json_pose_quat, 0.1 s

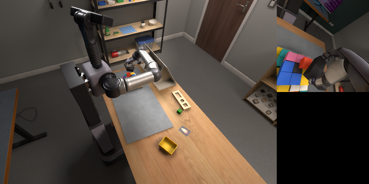R 348 136 1006, 1 1 -100, -74 67 0, 54, tips 13 6 105, 20 72 106, 6 72 105, -9 36 47. Base. Camera -98 -737 1820, 34 56 -76, 85 -53 -1
{"arm": {"position": [0.348, 0.136, 1.006], "rotation": [0.004, -0.406, 0.914, 0.002], "gripper": 0.054, "thumb": [0.013, 0.006, 0.105], "index": [0.020, 0.072, 0.106], "middle": [0.006, 0.072, 0.105], "ring": [-0.009, 0.036, 0.047]}, "base": [0.000, 0.000, 0.000]}

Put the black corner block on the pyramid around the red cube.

{"arm": {"position": [0.341, 0.111, 1.003], "rotation": [0.000, -0.555, 0.832, 0.000], "gripper": 0.039, "thumb": [0.015, 0.033, 0.101], "index": [0.019, 0.057, 0.104], "middle": [0.005, 0.058, 0.102]}}
